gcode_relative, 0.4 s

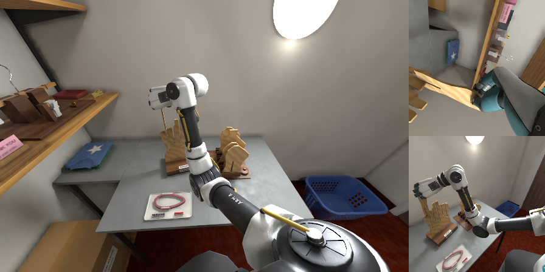R 634 -193 444, 86 -19 -48, 17 98 -8, 1, tips 15 39 125, 21 55 126, 4 54 126, -12 53 121, -27 50 109. Base. Head -33 36. Camera 80 -51 696, 66 -44 -61, -54 -84 1

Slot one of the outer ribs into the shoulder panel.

G91 G1 X0.5 Y0.3 Z-20.8 A0.0 B0.0 C0.0 S0.0
